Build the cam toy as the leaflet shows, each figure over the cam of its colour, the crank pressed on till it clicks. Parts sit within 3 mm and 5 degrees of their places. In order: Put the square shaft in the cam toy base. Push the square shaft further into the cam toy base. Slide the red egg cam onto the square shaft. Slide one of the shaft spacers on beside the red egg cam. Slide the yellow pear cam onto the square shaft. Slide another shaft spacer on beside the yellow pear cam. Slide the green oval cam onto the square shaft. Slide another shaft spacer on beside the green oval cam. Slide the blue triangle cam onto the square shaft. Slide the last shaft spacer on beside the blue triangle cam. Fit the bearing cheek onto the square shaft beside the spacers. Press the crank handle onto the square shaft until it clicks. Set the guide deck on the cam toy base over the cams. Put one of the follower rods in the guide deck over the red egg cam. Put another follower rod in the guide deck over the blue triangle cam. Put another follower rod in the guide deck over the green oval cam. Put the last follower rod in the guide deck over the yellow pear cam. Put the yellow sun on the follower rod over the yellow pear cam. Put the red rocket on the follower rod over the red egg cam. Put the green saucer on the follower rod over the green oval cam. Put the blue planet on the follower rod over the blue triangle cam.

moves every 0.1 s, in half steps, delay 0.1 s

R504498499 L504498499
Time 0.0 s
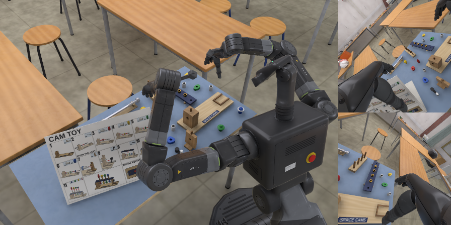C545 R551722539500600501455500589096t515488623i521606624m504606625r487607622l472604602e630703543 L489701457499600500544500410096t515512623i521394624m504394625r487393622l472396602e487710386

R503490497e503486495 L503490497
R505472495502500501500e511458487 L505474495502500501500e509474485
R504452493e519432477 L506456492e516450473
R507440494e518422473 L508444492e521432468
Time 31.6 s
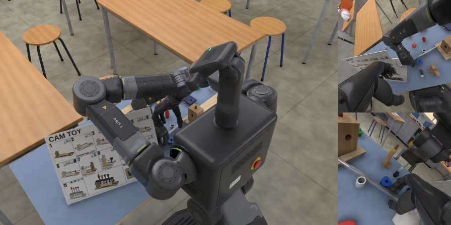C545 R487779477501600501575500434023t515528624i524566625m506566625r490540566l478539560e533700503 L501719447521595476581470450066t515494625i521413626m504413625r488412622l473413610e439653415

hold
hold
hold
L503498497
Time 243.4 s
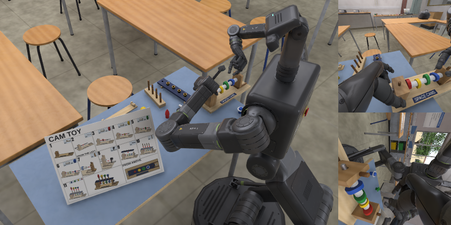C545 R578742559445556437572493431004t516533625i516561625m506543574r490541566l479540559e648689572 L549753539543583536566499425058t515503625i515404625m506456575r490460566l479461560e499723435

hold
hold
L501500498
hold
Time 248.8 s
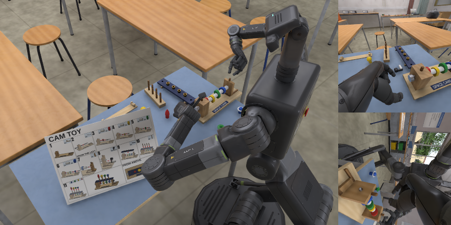C545 R578742559446555437572493431004t516533625i516561625m506543574r490541566l479540559e648689572 L523761502540583540571500429032t514486625i515421625m507457574r490460566l479461559e489719392

R540538554506500499500t499489500i499511500e496500501 L462438456475500515500
R550546566508502498500t499487499i499512500 L451420444468500520500
R547544563510502498500i500508500 L450422442466500519500
R543550557510502498500t500496500 L450420440467502515500
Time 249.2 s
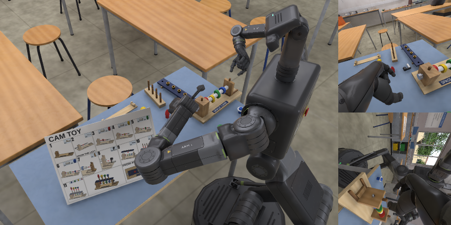C545 R586749570445558440572495430021t515522624i515572625m506544574r490541566l479540559e648689572 L515749493530592525571495430032t514486625i515420625m507457574r490460566l479461559e484708392

R539554550510500498500 L452422440470504512500
R529562534510500498500 L450418440471506507500
R520568516510500498500 L446416441474506504500e495424472
R507576494510502498500 L444418440477508500500
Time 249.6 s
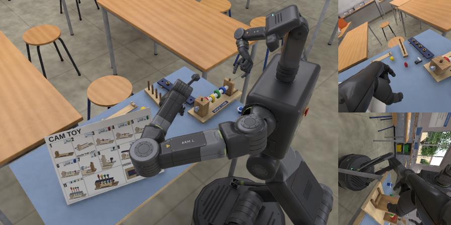C545 R593762579446562444571498430024t514519625i515574625m506544574r490541566l479540559e645692573 L504733480524597505570486430032t514486625i515420625m507457574r490460566l479461559e481692388

R497578480510502498500 L445420437481508499500
R493572479 L443420438486510495500
R495560487 L439424439490512492500
R497536495 L432434441496514491500
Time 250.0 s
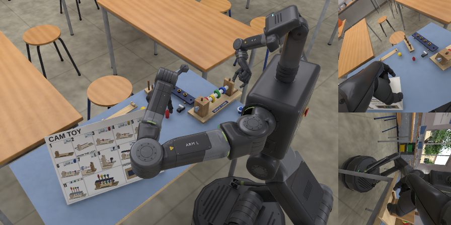C545 R593778577446566447571501429024t515519625i515574625m506544574r490541566l479540559e641698573 L493717467525596492565477428032t514486625i515420625m507457574r490460566l479461559e482680379

L424450445500514492500
L414468452504516493500
L404482456508518492500
L398494462513520493500e508506482
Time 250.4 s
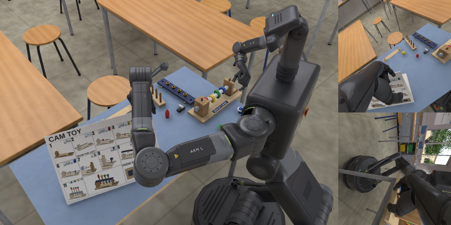C545 R593781576446566447571501429024t515519625i515574625m506544574r490541566l479540559e639701573 L476708457530595490555474421032t514486625i515420625m507457574r490460566l479461559e485678370

L397498466519520495500
L399498468525520500500
L399498466527522501500
L399498468530522503500
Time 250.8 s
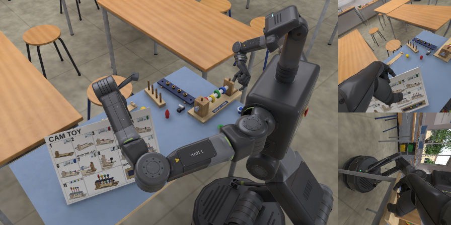C545 R593781576446566447571501429024t515519625i515574625m506544574r490541566l479540559e639701573 L455707450532595499542484411032t514486625i515420625m507457574r490460566l479461559e486681367

L406500470530520503500
L439500480519514503500
hold
hold
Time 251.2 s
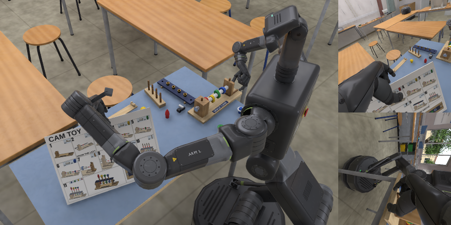C545 R593781576446566447571501429024t515519625i515574625m506544574r490541566l479540559e639701573 L438707446532594511531500405032t514486625i515420625m507457574r490460566l479461559e485684371

hold
hold
R494498493e498492500
R488498486502500500500
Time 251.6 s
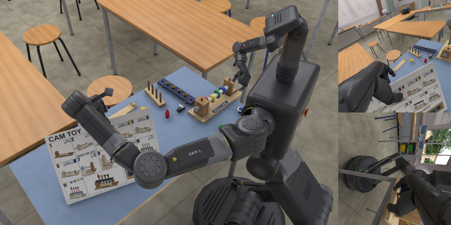C545 R593781576446566447571501429024t515519625i515574625m506544574r490541566l479540559e639701573 L439707446531594510531500405032t514486625i515420625m507457574r490460566l479461559e485684371

R485498483
R485498481
R477500473
R468500463
